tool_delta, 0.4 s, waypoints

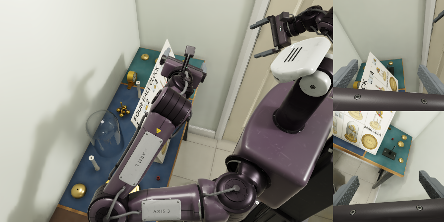R 344 692 808, -71 66 24, -8 -41 91, 110. L 58 594 609, 16 36 92, 92 27 -27, 110. Base. Camera 1017, 0 82 57, 100 0 0

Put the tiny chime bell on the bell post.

R496512537497501509460 L500499500 B500500500
